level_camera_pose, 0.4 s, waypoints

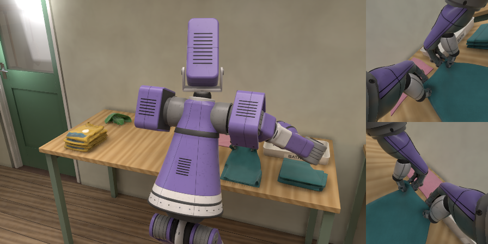R 361 805 1492, -5 100 5, 0 -5 100, 2, tips 15 43 122, 21 60 125, 4 60 125, -13 56 122. L 277 809 1525, 7 100 0, -70 5 -72, 6, tips 16 -42 122, 21 -63 125, 4 -62 125, -13 -59 122. Base. Camera 879, -1 39 92, 100 1 0
R590701623495600505500495600002t500500500i500500500m500500500r500500500 L569702631507600500430505428006t500500500i500500500m500500500r500500500 B500500500

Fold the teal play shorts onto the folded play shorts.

R590699622495600504500496600000t502512495i499489496m500495498r500501500 L569700631506600499430503428000t501490496i500509497m500502499
